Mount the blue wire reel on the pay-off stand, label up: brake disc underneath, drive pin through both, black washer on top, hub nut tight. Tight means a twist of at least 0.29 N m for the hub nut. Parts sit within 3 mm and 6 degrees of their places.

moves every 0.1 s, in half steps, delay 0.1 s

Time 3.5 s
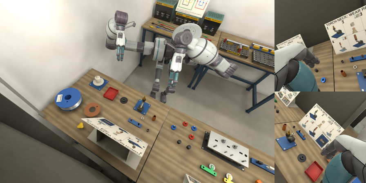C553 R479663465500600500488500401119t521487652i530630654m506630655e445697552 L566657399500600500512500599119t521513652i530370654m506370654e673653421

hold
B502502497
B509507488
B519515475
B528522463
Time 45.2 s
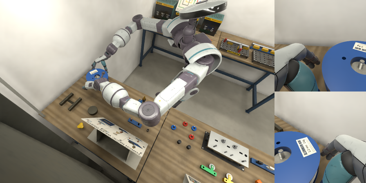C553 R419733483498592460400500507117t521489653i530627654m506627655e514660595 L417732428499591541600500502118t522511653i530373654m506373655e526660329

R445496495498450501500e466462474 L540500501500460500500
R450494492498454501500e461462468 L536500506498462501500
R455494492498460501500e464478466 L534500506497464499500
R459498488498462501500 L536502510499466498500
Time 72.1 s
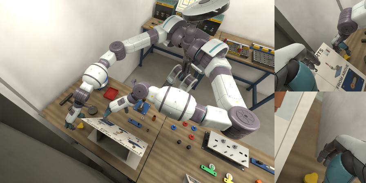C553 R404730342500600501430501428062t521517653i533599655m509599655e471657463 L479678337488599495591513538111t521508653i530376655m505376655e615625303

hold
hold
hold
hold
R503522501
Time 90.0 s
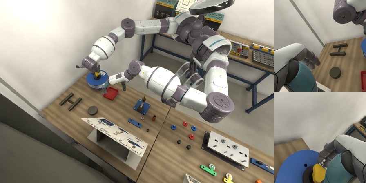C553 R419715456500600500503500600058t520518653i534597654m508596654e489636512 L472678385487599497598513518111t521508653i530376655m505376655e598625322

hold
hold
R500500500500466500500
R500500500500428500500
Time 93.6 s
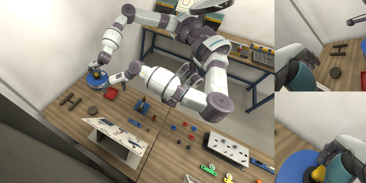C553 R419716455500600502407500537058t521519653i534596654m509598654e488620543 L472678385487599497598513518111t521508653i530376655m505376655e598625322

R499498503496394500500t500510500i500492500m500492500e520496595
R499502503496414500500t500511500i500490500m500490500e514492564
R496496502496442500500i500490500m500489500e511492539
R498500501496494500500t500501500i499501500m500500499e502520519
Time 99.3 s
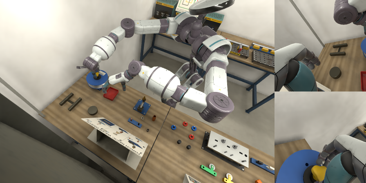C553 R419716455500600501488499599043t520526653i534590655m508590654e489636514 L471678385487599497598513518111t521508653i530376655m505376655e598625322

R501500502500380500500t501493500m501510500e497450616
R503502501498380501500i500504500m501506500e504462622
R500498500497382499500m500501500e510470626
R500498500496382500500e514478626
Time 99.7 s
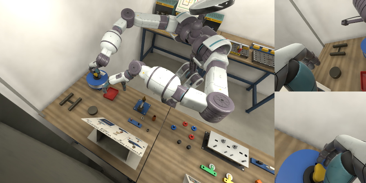C553 R419716455500600501418499557058t521519653i534597655m509599654e487627536 L472678385487599497598513518111t521508653i530376655m505376655e598625322

R502504504497384499500t501505500i500497500e518492620
R499500503496388500500t501509500i500494500m500496501e521498607
R496494502496398500500t500512500i500491500m500492500e521488583
R499500503496426500500t500510500i500489500m500489500e515488551
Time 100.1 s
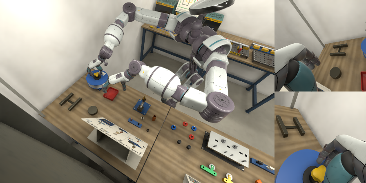C553 R419715455499600502402500481049t522524653i534593655m509596654e490623558 L472678385487599497598513518111t521508653i530376655m505376655e598625322

R498498501496460500500t500498500i500495500m500489500e508482523
R496496500495512498500i499500500m500499500e501482493
R497500499497556497500t500512497i499495498m500497498e491492467
R499500498497586499500t501526494i498489497m500492496e485498443
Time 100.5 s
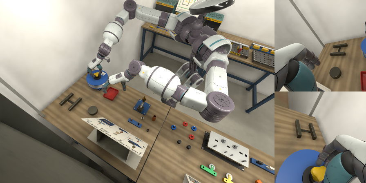C553 R419716456500600500404500472041t522526653i533587654m509588654e492619561 L472678385487599497598513518111t521508653i530376655m505376655e598625322

R499500498500604500500t503535490i498484496m500486495e482502418
R497498499503616501500t504532491e482504394
R497498499503620501500i498484496m499486496e484512380
R497498499503620501500i498484496e488524373
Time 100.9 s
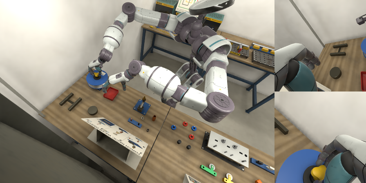C553 R419716456500600499407501536037t521529653i534586654m509587654e489620548 L472678385487599497598513518111t521508653i530376655m505376655e598625322

R497498499504622500500e494534373
R499498498504622498500t503521495i499490498m500491497e498546373
R499498498504622498500t501505499i500498499m500498499e505554378
R500498500504610498500t501500500i500501500m500501500e511552391
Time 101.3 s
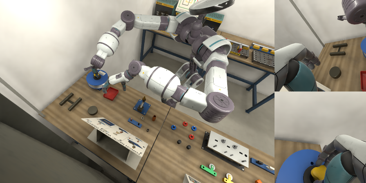C553 R419716456500600499465501594037t520529653i534586654m508587654e487627525 L472678385487599497598513518111t521508653i530376655m505376655e598625322

R502498499504580498500t500499500
R502498499503546501500i499501500m500501500
R502500499503520501500t501499500i499501500
Rt501497500i499503500m500503500
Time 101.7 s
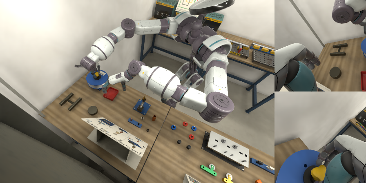C553 R419716456499600500513500599041t520527653i534588654m508590654e489635510 L471678385487599497598513518111t521508653i530376655m505376655e598625322

Rt501492500i500508500m501508500
Rt501492500i500510500
Rt501495500i500506500m501505500
Rm500501500
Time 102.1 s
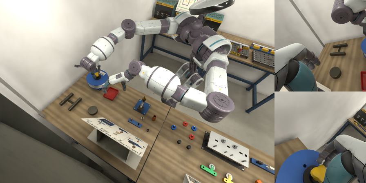C553 R419716456500600501514499599056t521520653i534597654m509597654e490635508 L472678385487599497598513518111t521508653i530376655m505376655e598625322

R500500500500486500500i500499500
R500500500500444500500
R499500503498404501500e488448589
R500498504498384501500e491438608
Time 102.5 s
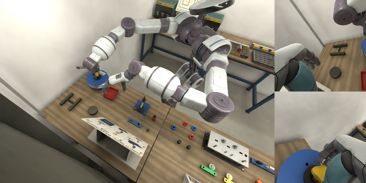C553 R419716455500600501489499599057t522519653i534597654m509597654e489634512 L472678385487599498598513518111t521508653i530376655m505376655e598625322

R501496502498382501500e496444614
R503500501499380498500e500458619
R500500500497380499500e507468625
R500496500497380499500e512474627
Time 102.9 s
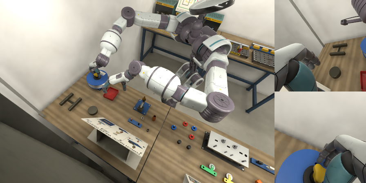C553 R419716456500600502419499559057t522519653i534597654m509597654e488623533 L472679385487599497598513518111t521508653i530376655m505376655e598625322

R501496502496382500500t500502500i500498500m500498500e519486621
R503502503496388500500t500506500i500494500m500495500e520500610
R497492503494396501500t500509500i500491500m500491500e521488587
R502502504496422500500t500511500i500489500m500489500e515490555
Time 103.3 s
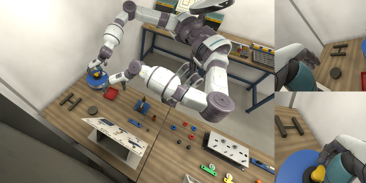C553 R419716455500600502403500474048t522524653i534592654m509592654e491618559 L472678385487599497598513517111t521508653i530376655m505376655e598625322

R498500501496456500500t500502500i500499500m500499500e507500534
R497496497496512500500t501510498i499496499m500497499e500530513
R499500498497562499500t502522494i499491497m500492496e491544485
R497494499498596501500t503531491i498486496m500487495e485528448
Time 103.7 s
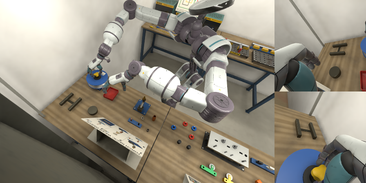C553 R419716456500600500406500467040t521528653i533588654m509589654e492620563 L472679385488599497598513518111t521508653i530376655m505376655e598626322

R497496497501612502500e480512410
R497494497503620501500t503531491i498484497m499486496e481508388
R497494497503622501500e484514375
R499496498503622501500e489520371
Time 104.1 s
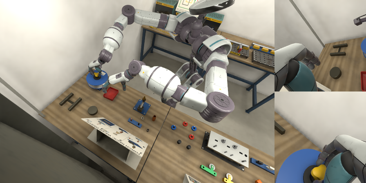C553 R419716456500600499409501542037t521529653i534587654m509587653e489625549 L472678385487599497598513518111t521508653i530376655m505376655e598625322

R500496500503620501500e494522368
R499496498504620498500t501516496i499492498m500493498e501530369
R499496498504622498500t499500500i499500500m501500500e507544373
R501496497504602498500t500499500i500501500m500501500e509546396
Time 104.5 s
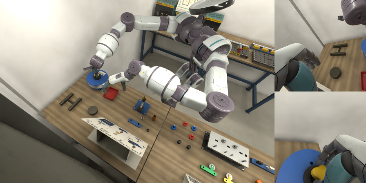C553 R419716456500600499471501596038t521529653i534587654m508587654e488630525 L472678385487599497598513518111t521508653i530376655m505376655e598625322

R502496499504568498500e509532430
R500496500502510499500t500499500i500500499m500500499
R500496500501446502500i499500500m500500499
R501498502501400502500t500495500i499504500m500504500e491452590
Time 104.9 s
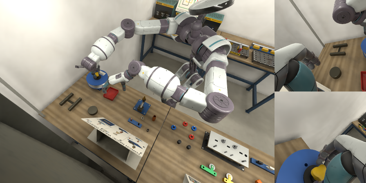C553 R419716455500600500502500600042t521527653i534589654m508590654e489636511 L471678385487599497598513518111t521508653i530376655m505376655e598625322

R501498502500382500500t500492500i500509500m500509500e493446609
R501500502500380500500m501509501e498450615
R501502502498382501500i500504500m501505501e504462622
R500500500497382499500m501499500e510470626
